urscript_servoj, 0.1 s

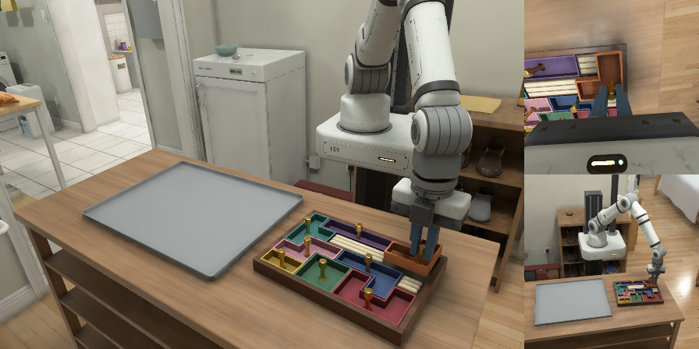R joints -32 41 96 0 43 37, 541 304 938, 0 0 -100, 8 100 0, 12. Torso joints 555. Base. Camera 1131 409 1378, -71 -54 -45, -58 81 -6
servoj([-0.5628, 0.7069, 1.6812, 0.0023, 0.7561, 0.6379])
rq_move(226)
set_torso([0.555])
set_base([0.000, 0.000, 0.0000])

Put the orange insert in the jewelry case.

servoj([-0.5627, 0.7151, 1.6760, 0.0022, 0.7533, 0.6378])
rq_move(240)
